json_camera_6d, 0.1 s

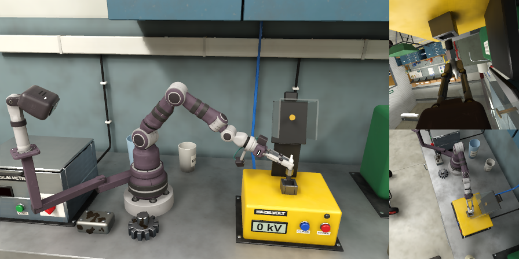R 269 96 885, 89 45 -9, 27 -35 90, 11. Camera 1534, 0 -93 -37
{"arm": {"position": [0.269, 0.096, 0.885], "rotation": [-0.367, 0.822, 0.435, 0.267, -0.354, 0.896], "gripper": 0.011}}

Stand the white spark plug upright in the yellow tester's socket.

{"arm": {"position": [0.272, 0.095, 0.886], "rotation": [-0.367, 0.824, 0.432, 0.266, -0.352, 0.898], "gripper": 0.000}}
